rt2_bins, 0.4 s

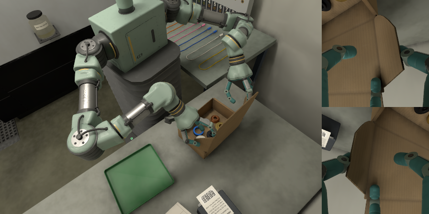R 528 -105 198, 60 23 -77, -4 97 26, 65, tips 0 -40 147, 35 20 147, -37 20 147. L 541 139 198, 57 -29 -77, 15 96 -26, 65, tips 0 40 147, 35 -20 146, -36 -20 147. Base. Camera 719 -405 869, -49 34 -80, 68 72 -12

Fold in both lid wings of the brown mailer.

0 124 137 131 139 147 118 137 128 128 128 128 128 128 129 129 128 123 121 131 119 149 139 139 128 128 128 128 128 128 129 127 128 128 128 128
